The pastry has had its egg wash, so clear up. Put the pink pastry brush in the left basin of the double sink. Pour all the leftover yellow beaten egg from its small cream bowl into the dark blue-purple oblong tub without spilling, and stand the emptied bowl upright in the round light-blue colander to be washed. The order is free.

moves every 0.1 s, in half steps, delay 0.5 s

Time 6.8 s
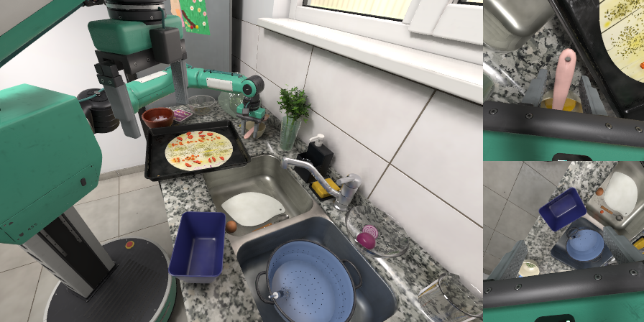C539 R464539325500600500537500593110e413525259 L508628452500600500410500544046e426581497

hold
L496492501
L496482501
L496468501
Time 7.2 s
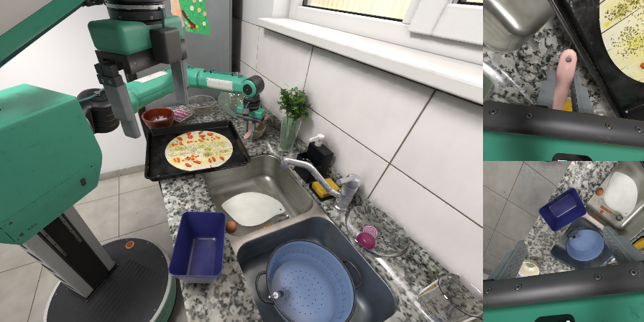C539 R464539325500600500537500593110e413525259 L508628452500600500410500544022e427581497

L499458502
L498458500
L498466499
L497478497
hold
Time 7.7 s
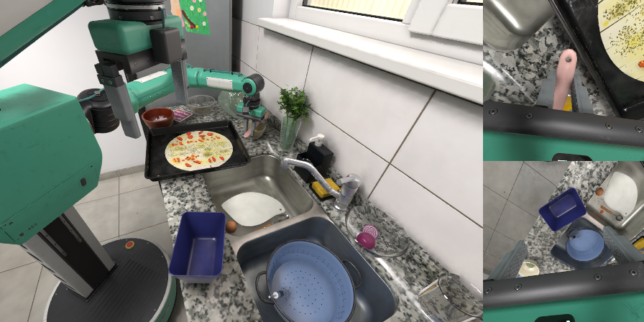C539 R464539325500600500537500593110e413525259 L508626452500600500410500544022e427581497

hold
hold
L491494481
L484492461
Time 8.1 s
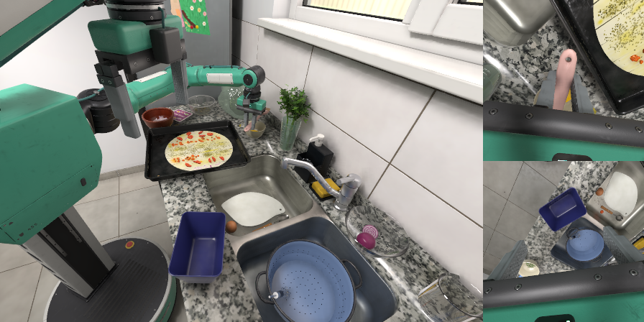C539 R464539325500600500537500593110e413525259 L508619453500600500410500544022e427581497

L478490435
L476488415
L474486401
L473486395
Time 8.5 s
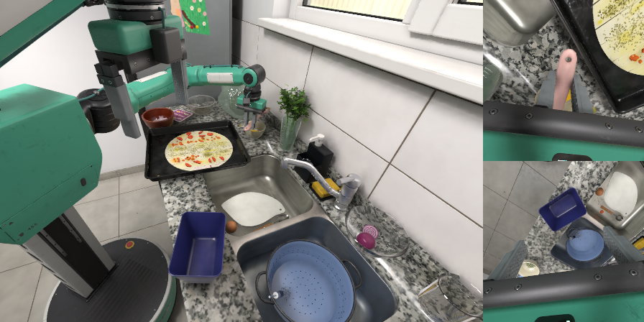C539 R464539325500600500537500593110e413525259 L508618452500600500410500544022e428581496

L470488392
L470492394e555510462
L471494396
L474494393
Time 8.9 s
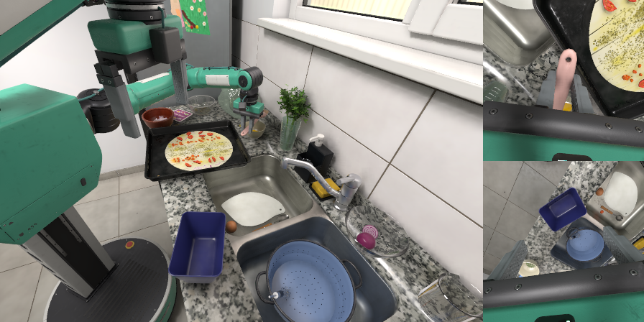C539 R464539325500600500537500593110e413525259 L504616438500600500410500544022e431582494

L478500390
L484508391
L497518394
L513530400
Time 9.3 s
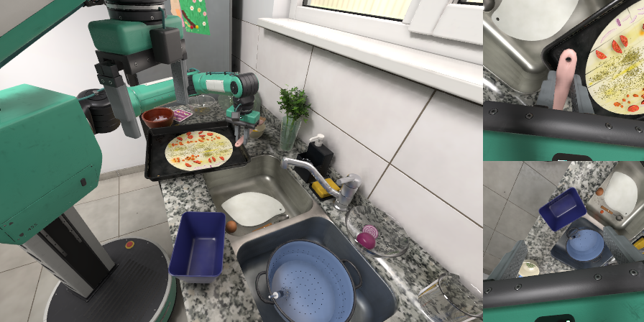C539 R464540325500600500537500593110e413525259 L498615416500600500410500544022e442585487

L534544420500498498500e549520431
L549556439e536520444
L550574459
L539590474
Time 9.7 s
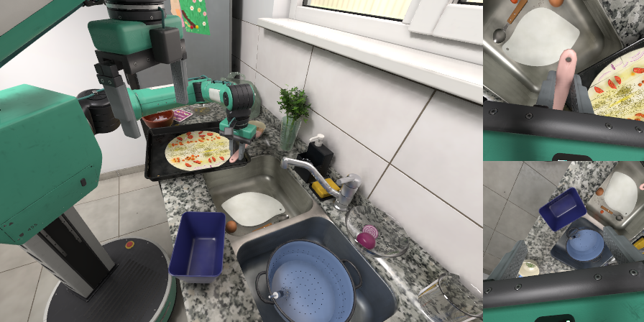C539 R464539325500600500537500593110e413525259 L495616393500600500410500544022e455588475

L527600485
L519602493
L512604499
L509608502e493534498
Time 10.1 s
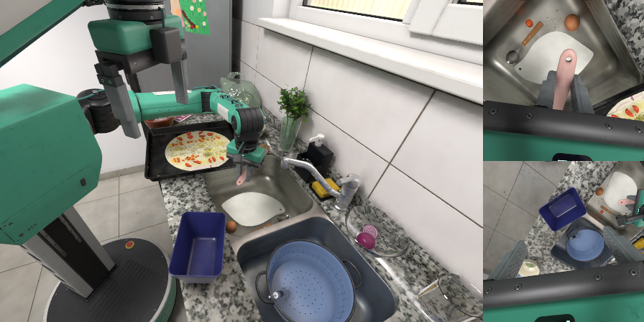C539 R464539325500600500537500593110e413525259 L503626378499600500410499544022e466592461

L507608502
L504602501
L500582500
L498560499
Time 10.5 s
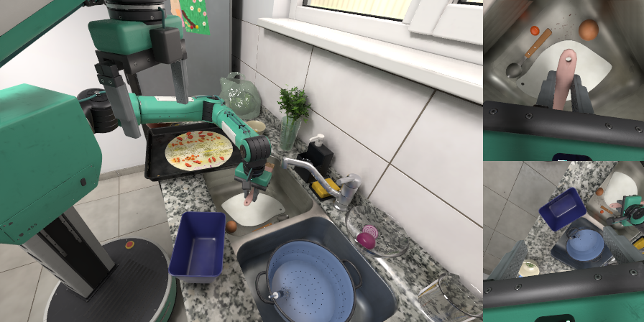C539 R464539325500600500537500593110e413525259 L509647375500600500410500544022e467600457

L498540500
L496526501
L496514501
hold
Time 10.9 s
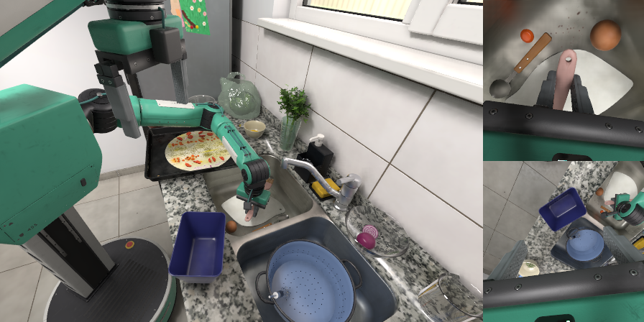C539 R464539325500600500537500593110e413525259 L510670375500600500410500544022e465608456

hold
hold
R492494485e489490490 L500496498500500500515
R487486470e473476480 L500494498500500500513
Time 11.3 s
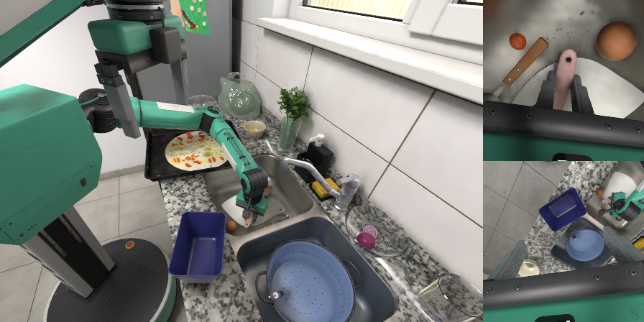C539 R464539325500600500537500593110e413525259 L510678375500600500410500544022e464612455

R480478451e458464469 L498478499
R475472438e448462463 L496456499
R471468429e439458459 L496430501
R468466426e433460463 L492410502
R466466426e432460465 L490394502500502498500
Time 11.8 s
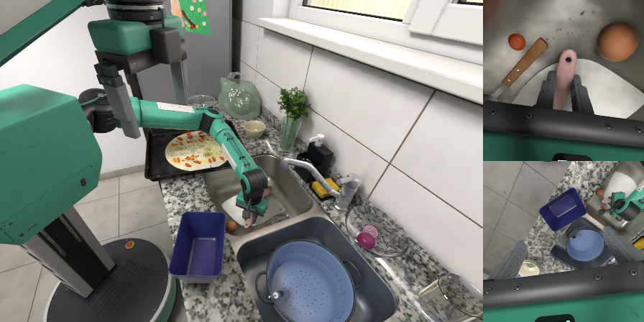C539 R464539325500600500537500593110e412524259 L510679375500600500410500544028e464612455

R466466428e433464471 L487390505499502496500
R469470429e435466479 L479390513497502495500
R474474434e442472483 L467396524497502495500
R480478449e462484487 L461402544496504491500
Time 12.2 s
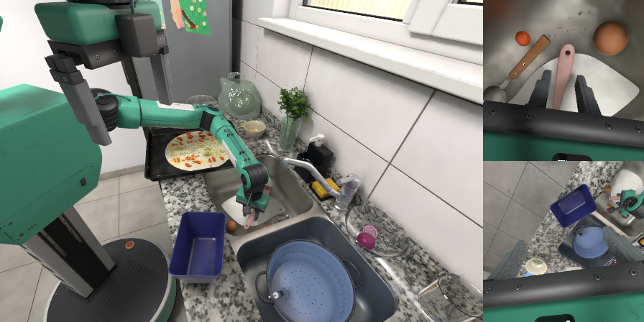C539 R460534313500600500537500593110e401516251 L510671375500600500410500544035e464609456

R484484467e481494490 L461410561493504489500
R490492484 L463424577493504489500
L467434584493504489500
L468442590495504489500
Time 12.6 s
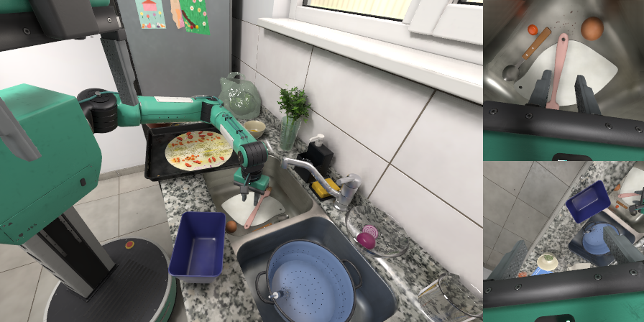C539 R454528298500600500537500593110e386508244 L507649377503600498411503545035e464601461

L469446594496504491500
L474454599496504491500
L484460603494504491500
L490468605496502493500
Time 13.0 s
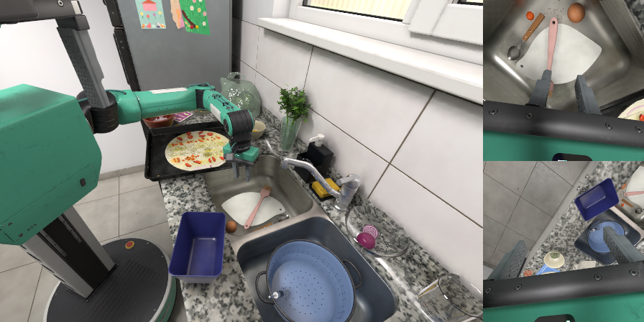C539 R451525290500600500537500593110e379505242 L500630389510599494412512547035e455593475

L495472606497502495500
L498482610497502495500
L502488611497502495500e410474530
L507496614499502496500
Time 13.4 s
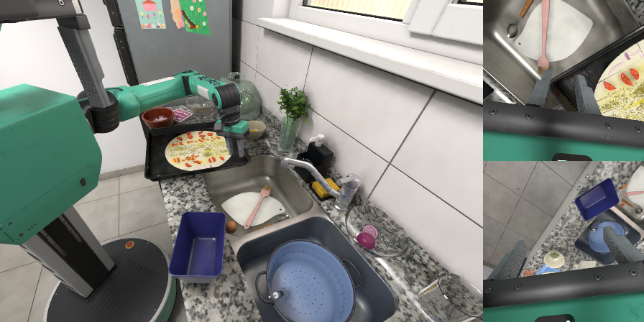C539 R451525290500600500537500593110e379505242 L494619408518598490415521549035e436585491

L513502612499502496500
L513510612
L515510612500500498500
L515510605
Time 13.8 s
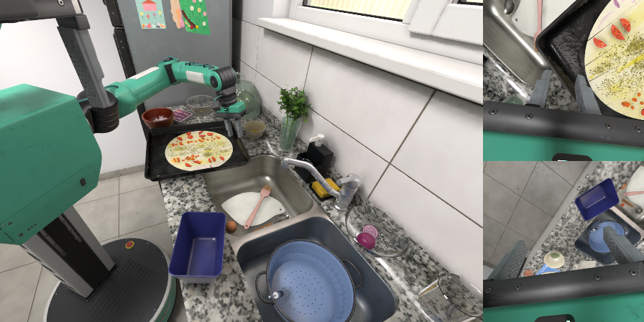C539 R451525290500600500537500593110e380505242 L493614431522596486417526550035e415576502

L515510595500500498500e482498502
L511508569e492506502
L506504544
L503502520
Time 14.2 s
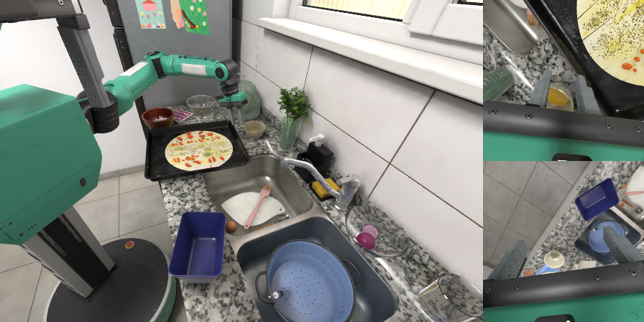C539 R451525290500600500537500593110e380506242 L496615455524596484419529550035e400572505

hold
hold
hold
hold
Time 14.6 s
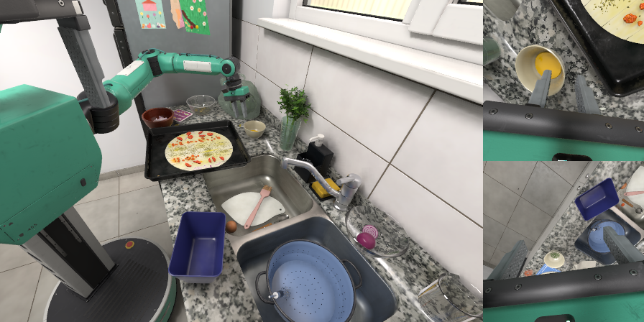C539 R451525290500600500537500593110e380506242 L499617474525595483419530550035e395571506

hold
R495498497
R493496498
hold
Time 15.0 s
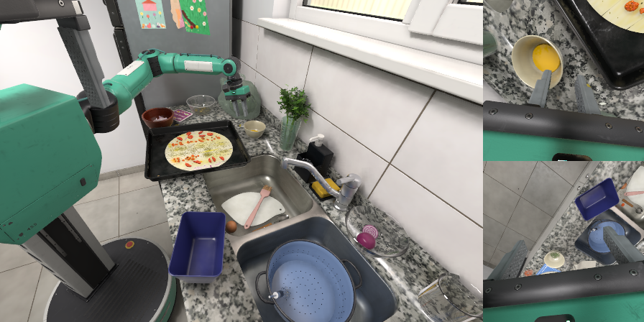C539 R451525290500600500537500593110e380506242 L500618477525595484419530550035e395571506

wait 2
L504506499500500500491
L513518501
L519534502
L521544501
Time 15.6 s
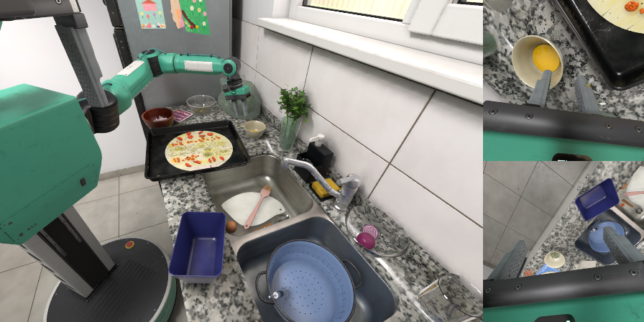C539 R450524290500600500537500593110e379505241 L500618477525595484419530550035e395571506

L516544498
R495500497 L510538498
L507530496
L505524495
L503512495
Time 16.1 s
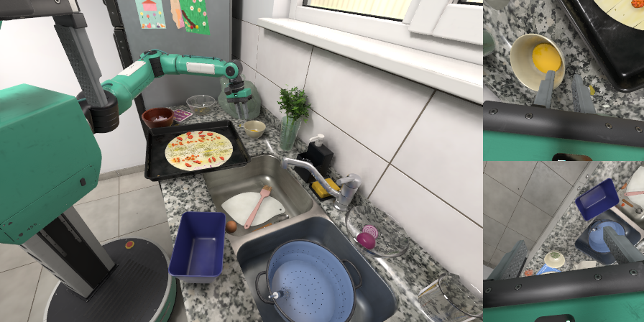C539 R450524290500600500537500593110e379505241 L503622477525595484419530550026e397572506

hold
hold
hold
L498496499502500500474
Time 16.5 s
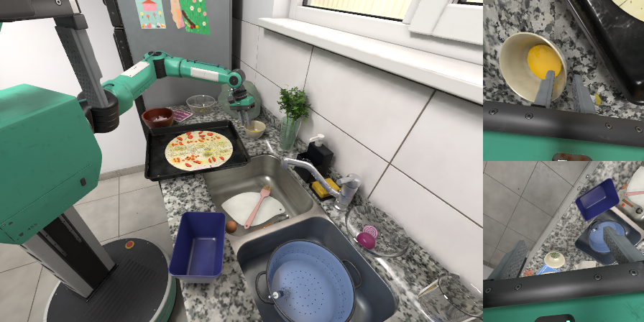C539 R450525290500600500537500593110e379506241 L506631477525595484419530550026e401572505

hold
L498498499
hold
L498492499
L498480499
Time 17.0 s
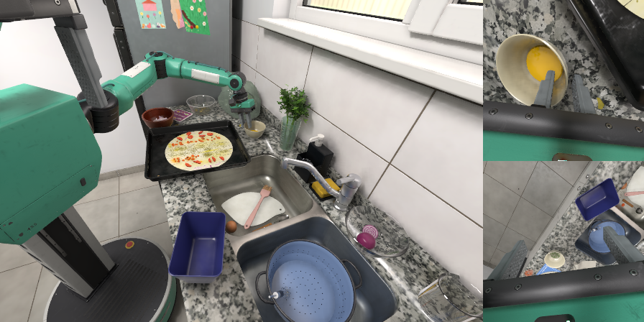C539 R450525290500600500537500593110e379506241 L506633477525595484419530550026e401572505

L497464497
L495452497
L495450497
L498458499
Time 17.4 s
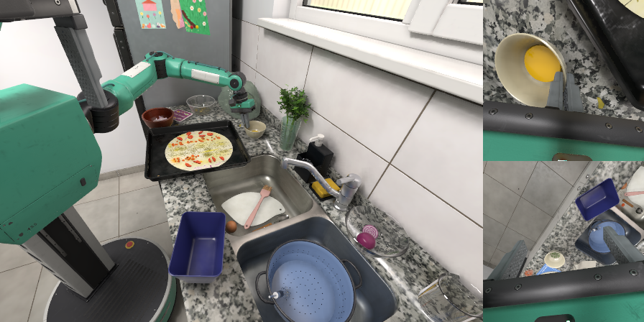C539 R450525290500600500537500593110e379506241 L506633477525595484419530550004e402572505

L498472499
hold
hold
L498496500500500498500
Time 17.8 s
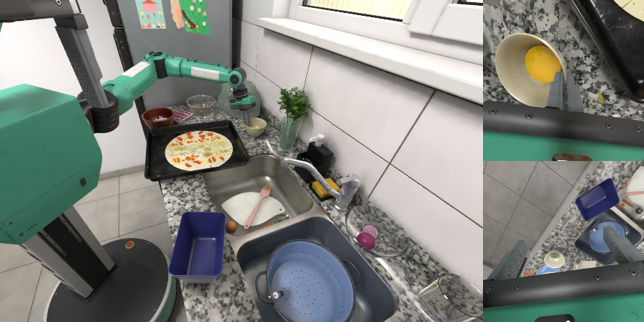C539 R450525290500600500537500593110e379506241 L506627476525596485419529550003e401572505

hold
hold
L497494497500506500500
L498492492500514500500
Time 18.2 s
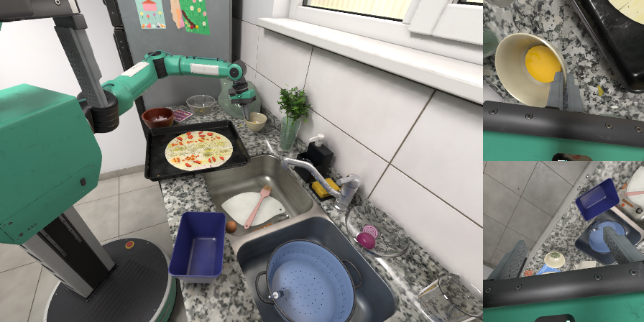C539 R450525290500600500537500593110e379506241 L506621476525596485419529550003e401572505

L497484472500522498500
L493474446500530498500
L492466417500534500500
L492464397500534500500
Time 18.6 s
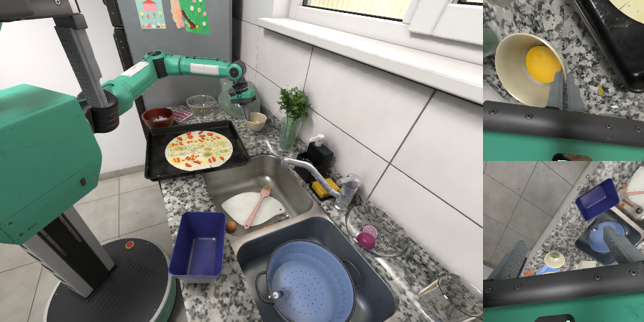C539 R450525290500600500537500593110e379506241 L506621477525595484419530550003e401572505

L487462386500530500500
L483462385498528500500
L481464387498528500500
L481466387498528499500
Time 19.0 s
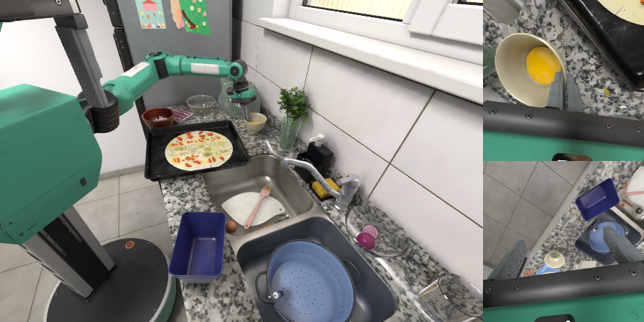C539 R450525290500600500537500593110e379506241 L506619471523595481427530562003e403573505

L482468389500526498500
L482468391500526500500
L482464389500530500500
L480464390498532500500e582514458
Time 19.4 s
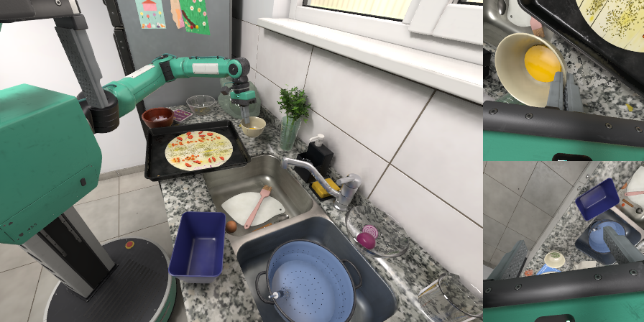C539 R450525290500600500537500593110e379506241 L504612449518596476443530577003e412576503

L475464389498532500500e583508451
R496498499 L473466389498534500500e581506445
L471472390500536500500e583508437
L473478389500536498500e579506434
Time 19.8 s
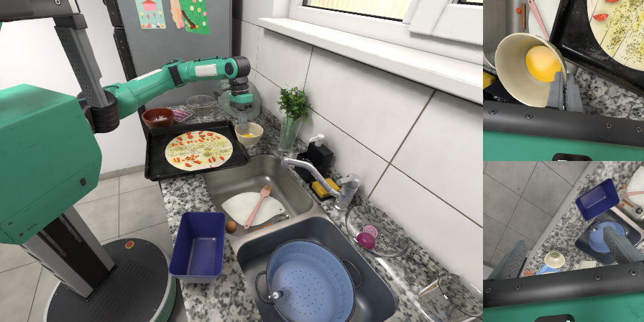C539 R450525290500600500537500593110e379506241 L500606426513595473459530586003e425580498

L475482387499536496500
L477482386501536494500
L482486389505534488500
L486490392508530482500
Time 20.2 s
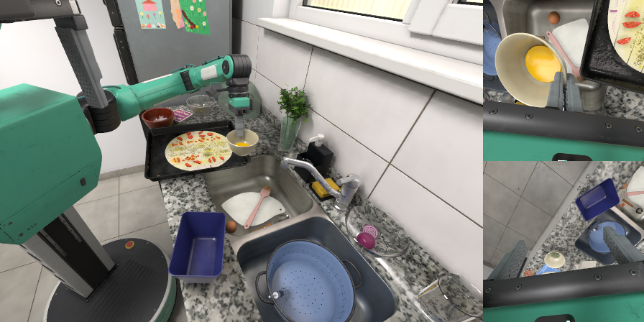C539 R450525290500600500537500593110e379506241 L496599403506595471480530593003e442582488

L490496400510526475500e559486412
L489500404512524472500
L492500405514524472500
L493500403514522472500
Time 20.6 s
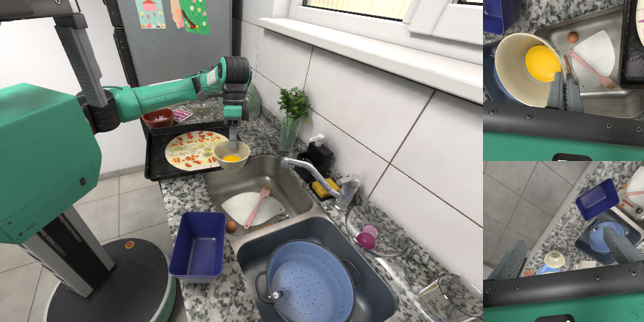C539 R450525290500600500537500593110e379505241 L491595380500596471506529595003e458583472

L495502404515520470500e533454408
L495502411517520469500e526448410
L494502423518520471500e519454417
L494506440518518471500e510452432
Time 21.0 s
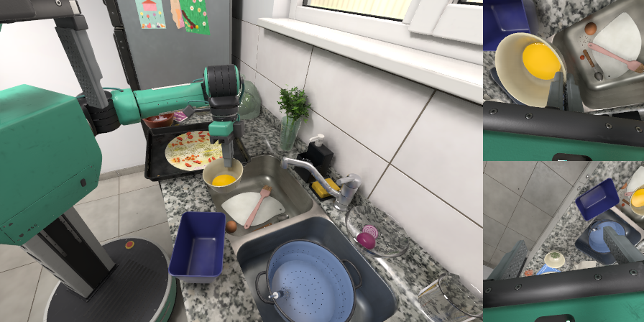C539 R450525290500600500537500593110e379506242 L489595358511597478529518594003e471581453

L495500462517512469500e503450446
L491494480517508467500e497444464
L487490491514506466500e493440469
L482488494512504466500e489434472
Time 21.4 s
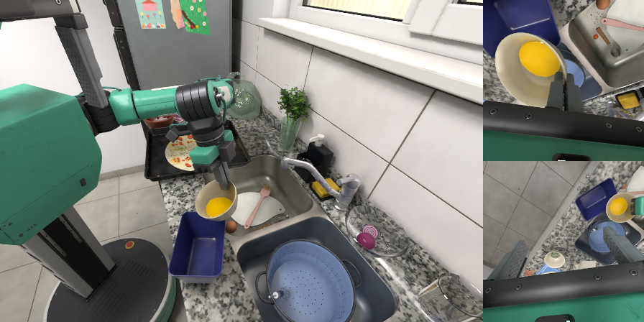C539 R450525290500600500537500593110e379505242 L489596339528595487545499589003e478573434

L481492498511500469500e486436468
L481492498509500471500e484438467
L483494498509500471500e481440463
L481496496509500471500e480440458
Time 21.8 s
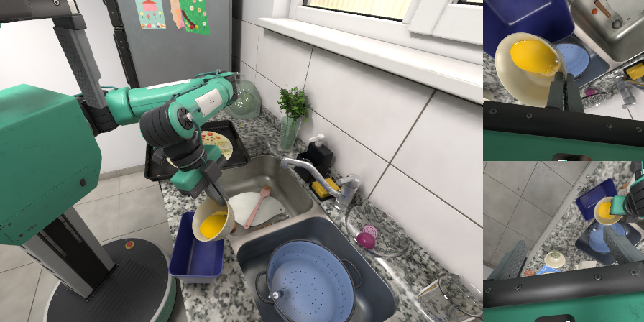C539 R450525290500600500537500593110e379505242 L488596329548588495551477583003e479562422

L481496496509500471500e473438447
L478494495509500469500e472438443
L478492493509500469500e469440438
L478492493511500471500e463442433
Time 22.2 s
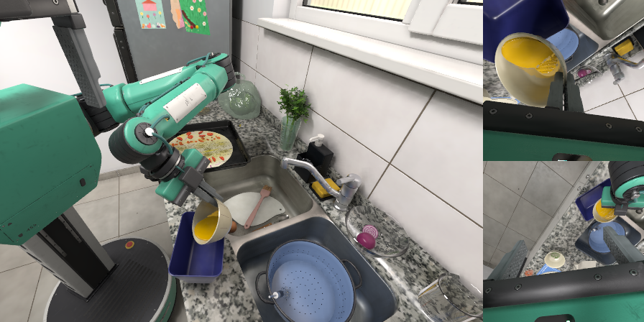C539 R450525290500600500537500593110e379505241 L485595328567574502544458579003e477549416

L480492494511500471500e458444430
L478492495509500471500e454448427
L474490494509500469500e447452418
L472490494510500467500e437456408
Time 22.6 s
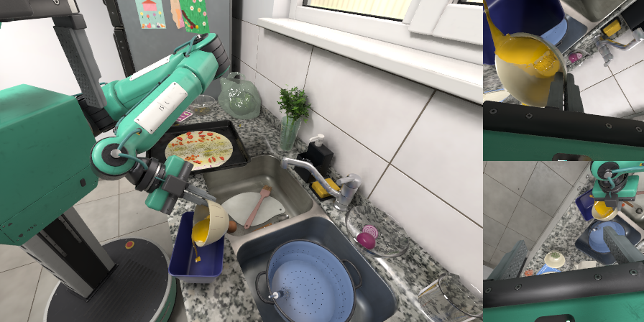C539 R450525290500600500537500593110e379505242 L482594328581558506534444576003e471535406

L471492492512500464500e424458397
L471492492513498462500e414464389
L471494492512498464500e413476393
L473496492509500469500e422490408
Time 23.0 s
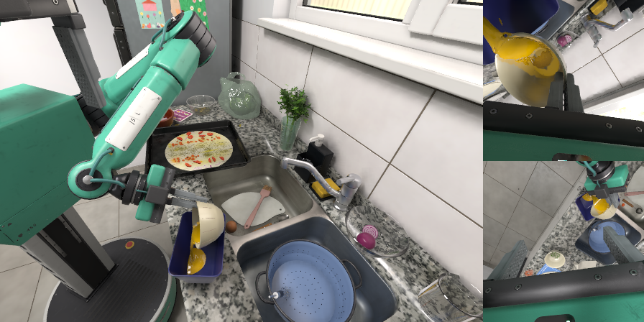C539 R450525290500600500537500593110e379505241 L478593326592538510520433571003e462523391

L479496497507500478500e449502434
L485498499505500485500
L494498501502500491500
hold
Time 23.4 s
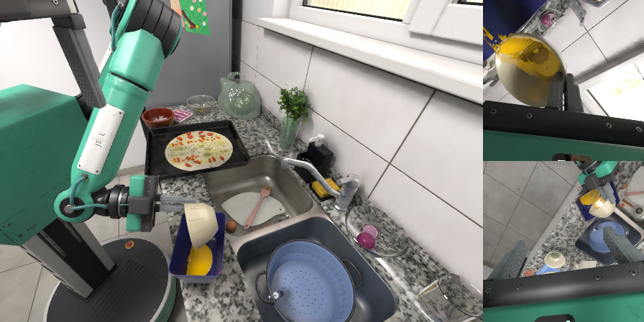C539 R450525290500600500537500593110e379505242 L472592324599512512501424565003e447514370

hold
hold
hold
hold
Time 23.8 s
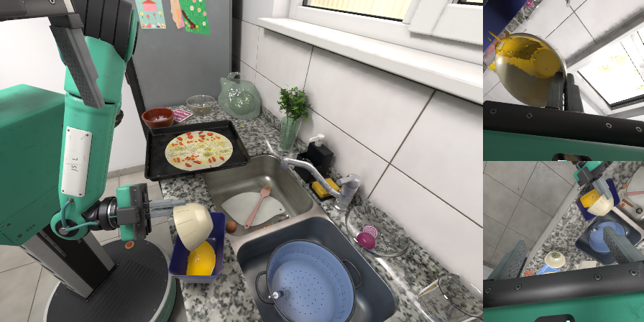C539 R450524289500600500537500593110e379505242 L468591323599494512488421561003e435513355

hold
hold
hold
hold
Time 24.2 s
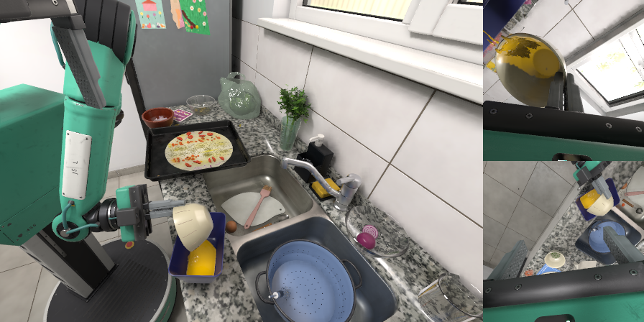C539 R450525290500600500537500593110e379505241 L468592323599493512487421560003e435514355

hold
hold
hold
hold
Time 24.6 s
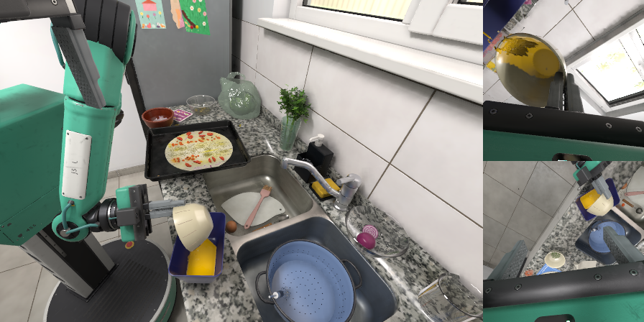C539 R450525290500600500537500593110e379505241 L468592323599493512487421560003e435514355

hold
hold
hold
hold
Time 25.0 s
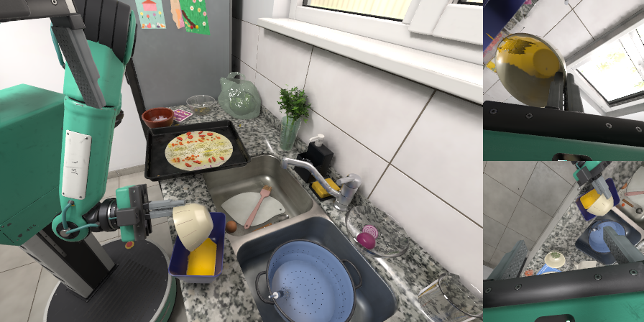C539 R450525290500600500537500593110e379505241 L468592323599493512487421560003e435514355

hold
hold
hold
hold
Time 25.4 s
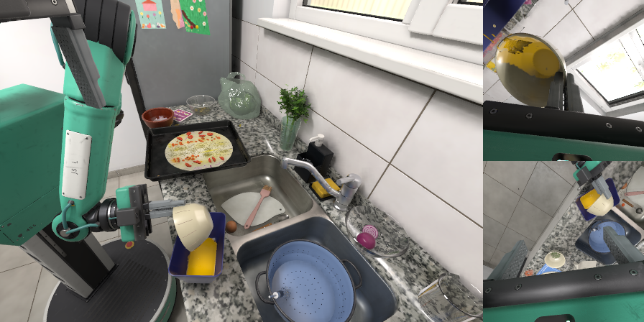C539 R450525290500600500537500593110e379505241 L468592323599493512487421560003e435514355

hold
L499500506
hold
hold
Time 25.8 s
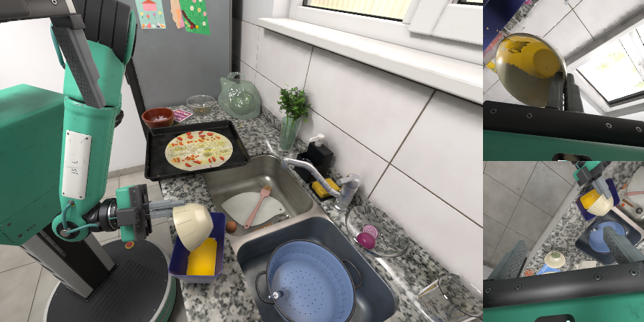C539 R450525290500600500537500593110e379505241 L468592323599493512487421560003e435514355

hold
hold
hold
hold
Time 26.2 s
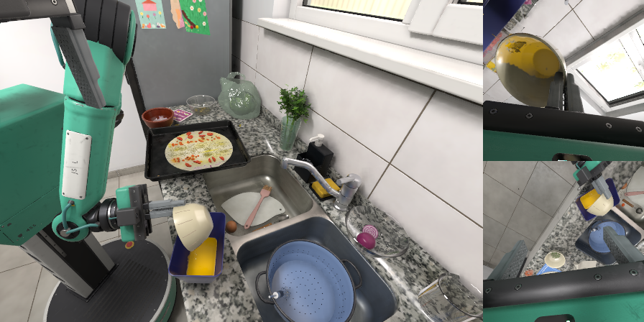C539 R450525290500600500537500593110e379505241 L468592323599493512487421560003e435514355

hold
hold
hold
L503498505499500504500
